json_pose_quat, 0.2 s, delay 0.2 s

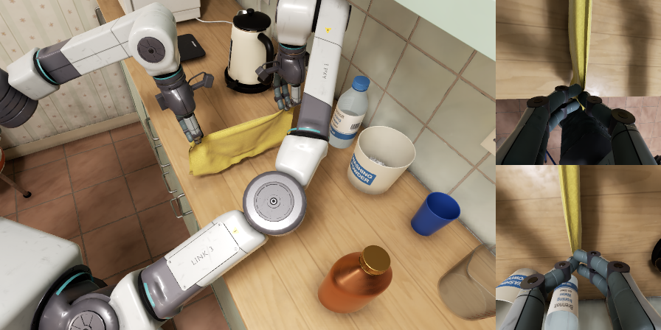R 705 -422 175, 4 -3 -100, 71 71 1, 0, tips 0 -8 146, 12 2 146, -12 5 147. L 531 -249 167, 1 -23 -97, -71 -69 15, 0, tips 0 8 147, 12 -4 148, -12 -5 147. Camera 89 -501 700, 59 16 -79, 31 -95 3
{"right": {"position": [0.705, -0.422, 0.175], "rotation": [0.027, 0.383, 0.924, -0.007], "gripper": 0.000, "thumb": [0.000, -0.008, 0.146], "index": [0.012, 0.002, 0.146], "middle": [-0.012, 0.005, 0.147]}, "left": {"position": [0.531, -0.249, 0.167], "rotation": [0.104, 0.918, -0.380, 0.049], "gripper": 0.000, "thumb": [0.000, 0.008, 0.147], "index": [0.012, -0.004, 0.148], "middle": [-0.012, -0.005, 0.147]}}

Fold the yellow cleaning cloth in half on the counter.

{"right": {"position": [0.706, -0.421, 0.171], "rotation": [0.038, 0.382, 0.923, -0.010], "thumb": [0.000, 0.003, 0.141], "index": [0.012, -0.004, 0.144], "middle": [-0.012, -0.004, 0.143]}, "left": {"position": [0.533, -0.249, 0.151], "rotation": [0.098, 0.919, -0.379, 0.037], "thumb": [0.000, -0.005, 0.141], "index": [0.012, 0.006, 0.144], "middle": [-0.012, 0.002, 0.144]}}
